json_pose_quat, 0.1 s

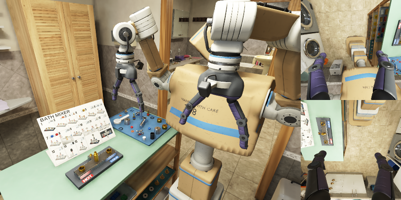R 362 -196 503, 0 0 -100, 1 100 0, 126, tips 0 -73 146, 0 72 147. L 387 121 533, 1 0 -100, 0 -100 0, 126, tips 0 75 146, 0 -74 147. Base. Camera 739 219 759, -71 -58 -40, -63 77 1
{"right": {"position": [0.362, -0.196, 0.503], "rotation": [0.000, 0.003, 1.000, -0.002], "gripper": 0.126, "thumb": [0.000, -0.073, 0.146], "index": [0.000, 0.072, 0.147]}, "left": {"position": [0.387, 0.121, 0.533], "rotation": [0.001, 1.000, -0.001, 0.007], "gripper": 0.126, "thumb": [0.000, 0.075, 0.146], "index": [0.000, -0.074, 0.147]}, "base": [0.000, 0.000, 0.000]}

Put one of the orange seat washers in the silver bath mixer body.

{"right": {"position": [0.364, -0.212, 0.474], "rotation": [0.012, 0.029, 0.999, -0.005], "gripper": 0.115, "thumb": [0.000, -0.069, 0.146], "index": [0.000, 0.068, 0.147]}}
